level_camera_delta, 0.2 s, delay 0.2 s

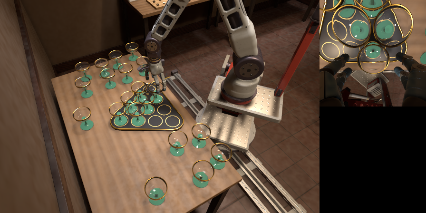R -40 795 875, 0 100 0, -48 0 88, 104, tips 19 -60 147, 18 60 147, -18 60 147, -18 -60 147. Base. Camera 927, -2 75 67, 100 2 0

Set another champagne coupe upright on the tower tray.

R500477426500492499501t500500500i500500500m500500500r500499500 B500500500
